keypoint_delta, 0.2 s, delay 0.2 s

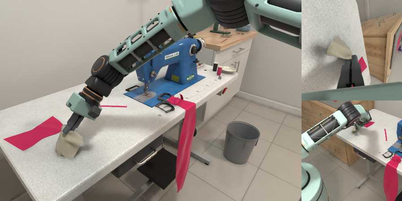R -245 374 451, -53 71 -46, -54 -70 -47, 2. Camera 425, 1 48 88, 100 -2 0

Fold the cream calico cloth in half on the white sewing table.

R525539523498497498503503502
